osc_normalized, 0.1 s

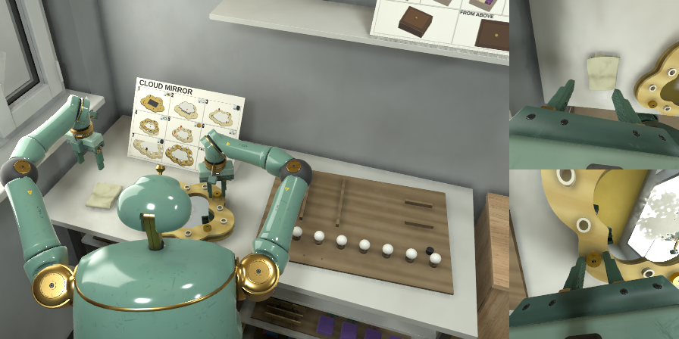R 603 -141 52, 0 0 -100, -11 99 0, 33. L 674 269 141, 0 -1 -100, -46 -89 0, 70. Base. Camera -585 -162 1163, 76 -7 -65, -7 -100 2

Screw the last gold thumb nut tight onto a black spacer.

[0.000, 0.000, 0.000, 0.001, 0.000, 0.004, 0.40, 0.000, 0.000, 0.000, 0.000, 0.000, 0.000, -0.27, 0.000, 0.000, 0.000]
